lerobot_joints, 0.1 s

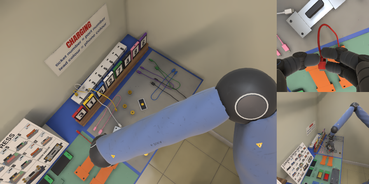R joints -11 128 -15 113 -49 23 13, 544 -685 927, 0 0 -100, -30 95 0, 5, tips 0 -17 158, 15 5 159, -15 16 160. Torso joints 596. Base. Camera 427 -610 1880, -8 -35 -94, -98 19 1
{"j1.pos": -11.4, "j2.pos": 127.6, "j3.pos": -15.2, "j4.pos": 113.2, "j5.pos": -49.5, "j6.pos": 22.6, "j7.pos": 13.0, "grip.pos": 3, "thumb_x.pos": 0.0, "thumb_y.pos": -16.9, "thumb_z.pos": 158.2, "index_x.pos": 15.2, "index_y.pos": 5.2, "index_z.pos": 159.2, "middle_x.pos": -15.2, "middle_y.pos": 16.0, "middle_z.pos": 159.8, "t1.pos": 595.9, "forward.pos": 0.0, "left.pos": 0.0, "turn_left.pos": 0.0}

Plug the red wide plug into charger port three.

{"j1.pos": -11.5, "j2.pos": 130.1, "j3.pos": -18.1, "j4.pos": 115.2, "j5.pos": -45.0, "j6.pos": 22.8, "j7.pos": -9.3, "grip.pos": 0, "thumb_x.pos": 0.0, "thumb_y.pos": -13.2, "thumb_z.pos": 156.3, "index_x.pos": 15.2, "index_y.pos": 2.7, "index_z.pos": 157.8, "middle_x.pos": -15.2, "middle_y.pos": 12.2, "middle_z.pos": 158.7, "t1.pos": 596.4, "forward.pos": 0.0, "left.pos": 0.0, "turn_left.pos": 0.0}
